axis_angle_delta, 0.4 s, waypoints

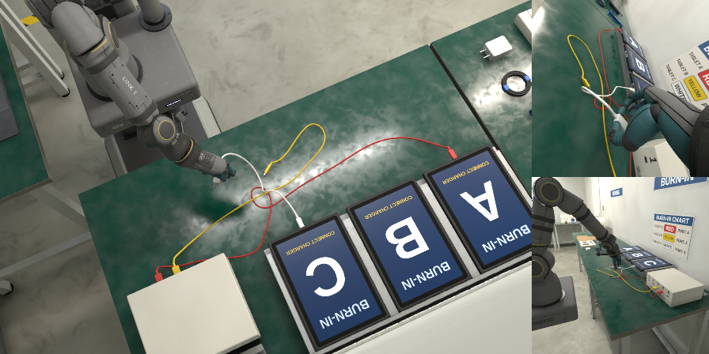R 438 142 891, 8 -6 -99, 64 77 0, 5, tips 15 26 90, 17 50 92, 5 38 53. Base. Camera 903 149 2081, -33 7 -94, 40 91 -7

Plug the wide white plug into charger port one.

position: 3.5 -3.4 0.2; rotation: -0.01 -0.11 0.99 20.9; gripper: 0.0; thumb: 0.2 1.8 -0.9; index: 0.1 -1.7 -1.1; middle: 0.0 0.0 0.0
base: 0.0 0.0 0.0
